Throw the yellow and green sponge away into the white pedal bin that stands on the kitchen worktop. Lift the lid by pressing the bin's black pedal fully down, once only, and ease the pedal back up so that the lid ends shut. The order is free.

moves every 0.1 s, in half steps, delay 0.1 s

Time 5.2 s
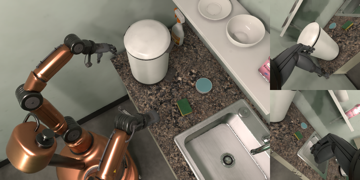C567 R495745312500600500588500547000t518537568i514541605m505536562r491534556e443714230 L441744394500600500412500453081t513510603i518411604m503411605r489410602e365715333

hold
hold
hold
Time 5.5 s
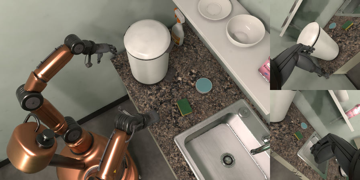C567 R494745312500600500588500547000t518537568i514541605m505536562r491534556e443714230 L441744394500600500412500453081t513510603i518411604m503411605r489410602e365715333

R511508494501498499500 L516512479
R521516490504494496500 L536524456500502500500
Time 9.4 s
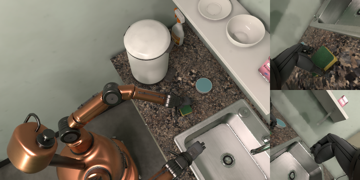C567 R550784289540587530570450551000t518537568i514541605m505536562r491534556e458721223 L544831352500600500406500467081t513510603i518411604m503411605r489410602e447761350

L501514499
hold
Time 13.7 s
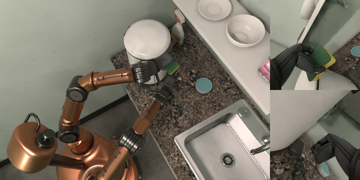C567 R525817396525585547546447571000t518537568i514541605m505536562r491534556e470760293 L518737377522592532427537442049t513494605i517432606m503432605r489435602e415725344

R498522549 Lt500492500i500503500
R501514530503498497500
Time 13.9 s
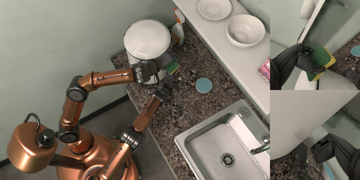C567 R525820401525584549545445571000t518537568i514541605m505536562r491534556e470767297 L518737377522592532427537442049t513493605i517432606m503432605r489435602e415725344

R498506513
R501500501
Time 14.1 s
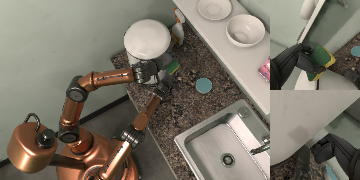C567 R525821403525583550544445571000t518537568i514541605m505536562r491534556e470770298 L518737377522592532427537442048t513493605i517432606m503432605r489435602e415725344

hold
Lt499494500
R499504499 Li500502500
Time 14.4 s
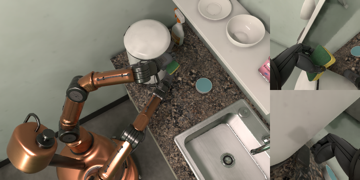C567 R525821403525583550544444571000t518537568i514541605m505536562r491534556e470770298 L518737377522592532427537442048t513493605i517432606m503432605r489435602e415725344

R496512496
R494518494
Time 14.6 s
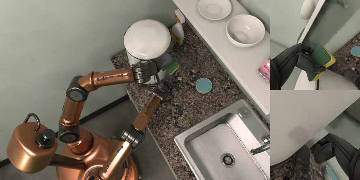C567 R525821403525583550544444571000t518537568i514541605m505536562r491534556e470770298 L518737377522592532427537442049t513493605i517432606m503432605r489435602e415725344

R496518493500500503500
R497520494 Lt499493499i500503499
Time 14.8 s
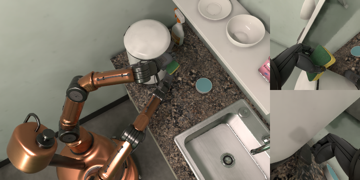C567 R524823402525583550544444571000t518537568i514541605m505536562r491534556e470770298 L518737377522592532427537442049t513493605i517432606m503432605r489435602e415725344

R500518497 Lt499492499
R500518497
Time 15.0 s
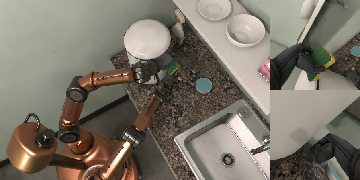C567 R524826402524583550544445571000t518537568i514541605m505536562r491534556e471771298 L518737377522592532427537442048t513493605i517432605m503432605r489435602e415725344

R500516497i500499500 Lt499494500i500502500
R500524497 Lt499495500
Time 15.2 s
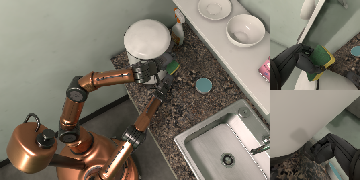C567 R524826402524583550544444570000t518537568i514542605m505536562r491534556e471772298 L518737377522592532427537442047t513492604i517432605m503432605r489435602e415725344

R500532500
R501538501 Lt499495500i500502500
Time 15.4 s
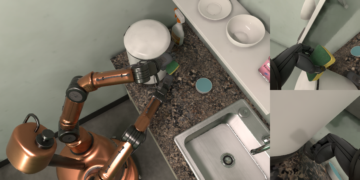C567 R524827402525582551544443570000t518537568i514542605m505536562r491534556e471772298 L518737377522592532427537442048t513493604i517432605m503432605r489435602e415725344

R501546501i501497499
R501550501
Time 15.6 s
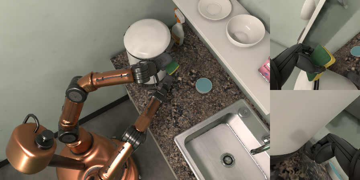C567 R524828402525582551544443569000t518537568i514542605m505536562r491534556e472773298 L518737377522592532427537442049t513493604i517432605m503432605r489435602e415725344

R501552501i501496499 Lt499495500
R501554501i500496499
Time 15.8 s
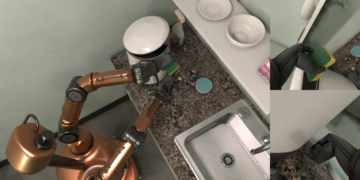C567 R524829401525582552544443569000t518537568i515543605m505536562r491534556e472775298 L518737377522592532427537442049t513493604i517432605m503432605r489435602e415725344

R501554501i500496498 Li500501500
R501548501i500495498
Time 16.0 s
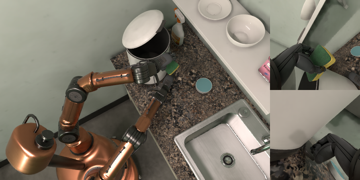C567 R524831402525582552544443569000t518537568i514542605m505536562r491534556e472776298 L518737377522592532427537442049t513494605i517432605m503432605r489435602e415725344

R501540501
hold
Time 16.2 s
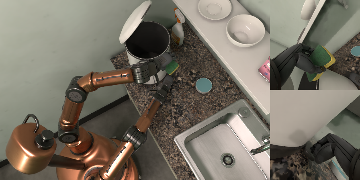C567 R524833402525582551544443570000t518537568i514542605m505536562r491534556e472777299 L518737377522592532427537442050t513494605i517431605m503432605r489435602e415725344

Ri501494498 Li500502500
Ri501495498
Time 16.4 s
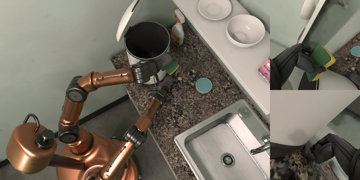C567 R524833402525582551544443569000t518537568i514541605m505536562r491534556e472777299 L518737377522592532427537442050t513494605i517431605m503432605r489435602e415725344

hold
L497502517500496500500
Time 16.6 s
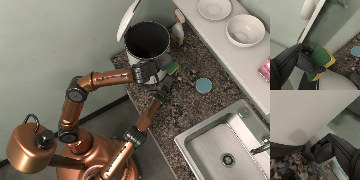C567 R524833402525582551544443569000t518537568i514541605m505536562r491534556e472777299 L518737377522592532427537442050t513494605i517431605m503432605r489435602e415725344

Ri501495498 L484502541500490500500
Ri501493498 L471502565500486500500t500494500
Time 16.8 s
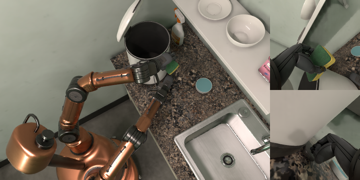C567 R524833402525582551544443569000t518537568i514541605m505536562r491534556e472777299 L517737379521592532429537441050t513494605i517431605m503432605r489435602e415725345

L461502583501482501500
Ri501494498 L454502596501480501500
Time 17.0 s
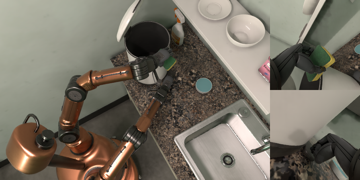C567 R524833402525582551544443569000t518537568i514541605m505536562r491534556e472777299 L513737387519592534432537437050t513494605i517431605m503432605r489435602e413725347

Ri501495498 L454504602500478500500
L454510602500476500500i500503500
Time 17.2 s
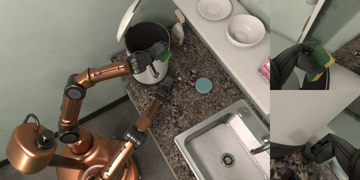C567 R524833402525582551544443569000t518537568i515541605m505536562r491534556e472777299 L507737398516592535437537431050t514494605i517431605m503432605r489435602e411726349

Ri500496498 L455518597500478500500
L458538583500482500500
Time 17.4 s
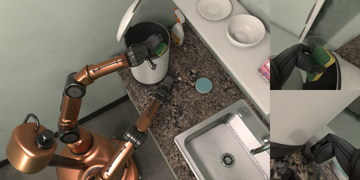C567 R524833402525582551544443569000t518537568i515540604m505536562r491534556e472777299 L502738408513592537444537426049t514494605i517431605m503432605r489435602e411727351

L467564558t499494500e469500522
L479572532i500502500
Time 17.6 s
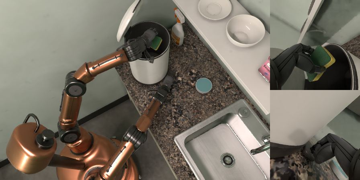C567 R524833402525582551544443570000t518537568i515540604m505536562r491534556e472777299 L497743416511592537448537423049t513494605i517432605m503432605r489435602e408727354

L489562514
L496544504t499495500
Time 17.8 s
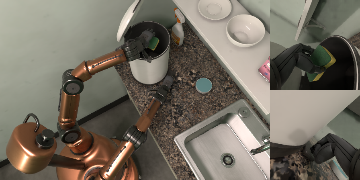C567 R524833402525582551544443570000t518537568i515540604m505536562r491534556e472777299 L495751419511592537448537423049t513494605i517431605m503432605r489435602e405726354

Ri500497499
L501504501
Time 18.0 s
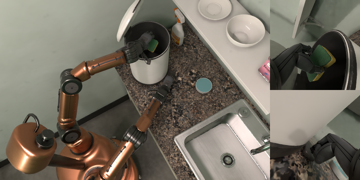C567 R524833402525582551544443570000t518537568i515540604m505536562r491534556e472777299 L495755419511592537448537423050t513494605i517431605m503432605r489435602e404726354

Lt499494500
Lt499493500
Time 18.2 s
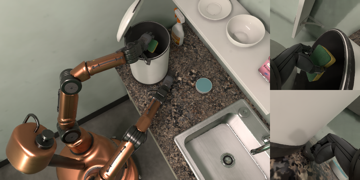C567 R524833402525582551544443570000t518537568i514540605m505536562r491534556e472777299 L495755419511592537448537423049t513494605i517431605m503432605r489435602e404726354

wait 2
L507504504
hold
L504504504
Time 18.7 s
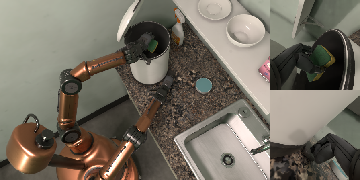C567 R524833402525582551544443570000t518537568i514540605m505536562r491534556e472777299 L495755419511592537448537423049t513493605i517431605m503432605r489435602e405726355

hold
hold
hold
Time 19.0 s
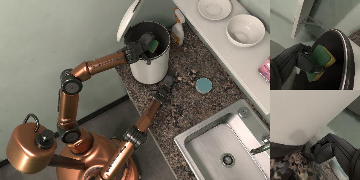C567 R524833402525582551544443570000t518537568i514540605m505536562r491534556e472777299 L495755419511592537448537423049t513493605i517431605m503432605r489435602e405726355

Lt499496500i500500501m500499500r500500501
Lt499504501i500492501m500491501r500491501
Lt499512500i500486500m500484500r501484500
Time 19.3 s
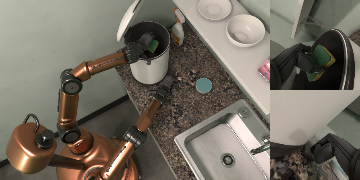C567 R524833402525582551544443570000t518537568i514540605m505536562r491534556e472777299 L495755419511592537448537423051t513494605i517430606m503431605r489433603e405726355

Lt500512499i500488499m500485499r501484499
Lt500509499i500491499m500490499r500486499
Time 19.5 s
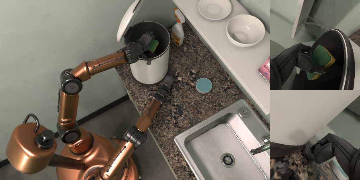C567 R524833402525582551544443570000t518537568i514540605m505536562r491534556e472777299 L495755419511592537448537423069t512502605i517420606m503420606r489423603e405726355

Lt500504499m500496500r500493499
Lt500501500
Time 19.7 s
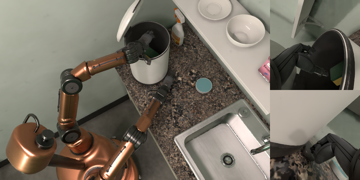C567 R524833402525582551544443570000t518537568i514540605m505536562r491534556e472777299 L495755419511592537448537423081t513507604i517414605m503414605r490414602e405726355

hold
L504490501
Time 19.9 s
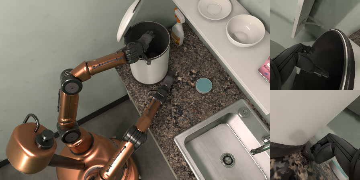C567 R524833402525582551544443570000t518537568i514540605m505536562r491534556e472777299 L495755419511592537448537423081t513508604i517414605m503414605r490413602e405726355

L506472503
L508454503
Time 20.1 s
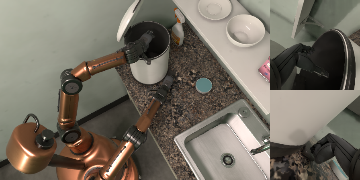C567 R524833402525582551544443570000t518537568i514540605m505536562r491534556e472777299 L495753419511592537448537423081t513508604i517414605m503414605r490413602e406726354

L510444501
L508444500
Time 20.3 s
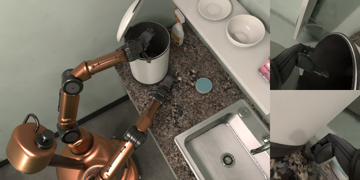C567 R524833402525582551544443570000t518537568i514540605m505536562r491534556e472777299 L496747419511592537448537423081t513508604i517414605m503414605r490413602e408727354

L507450499
L506466497
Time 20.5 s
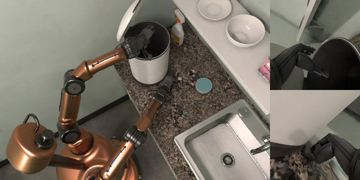C567 R524833402525582551544443570000t518537568i514540605m505536562r491534556e472777299 L496741419511592537448537423081t513507604i517414605m503414605r490413602e410728354

L503486500
hold
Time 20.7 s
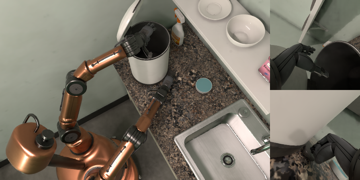C567 R524833402525582551544443570000t518537568i514540605m505536562r491534556e472777299 L497738418511592537448537423081t513507604i517414605m503414605r490413602e411728354

hold
L506502500
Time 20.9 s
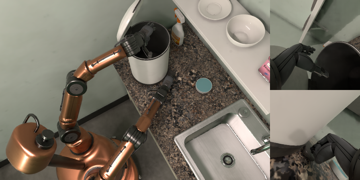C567 R524833402525582551544443570000t518537568i514540605m505536562r491534556e472777299 L497738418511592537448537423081t513507604i517414605m503414605r490413602e411728354

L517502477500504500500
R499526499 L530500451500510500500
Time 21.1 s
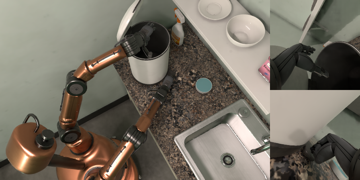C567 R524833402525582551544443570000t518537568i514540605m505536562r491534556e472777299 L497738418511592537448537423081t513507604i517414605m503414605r490413602e411728353

R499516499 L540500432500516500500
R501506499i501497498 L546500421500518500500
